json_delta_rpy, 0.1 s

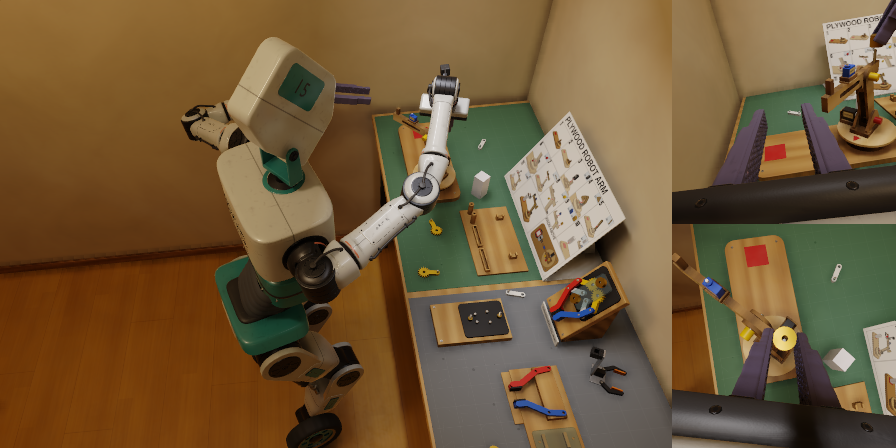R 612 143 266, 29 36 -89, 78 -62 0, 25. L 491 413 239, 91 -38 -17, -38 -92 0, 40. Base. Camera -157 -921 1407, 22 59 -77, 91 -41 -5

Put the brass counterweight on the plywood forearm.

{"right": {"position": {"x": 1.0, "y": 0.2, "z": -1.9}, "rotation": {"roll": -0.6, "pitch": 0.5, "yaw": 0.0}, "grip": 0.01}}
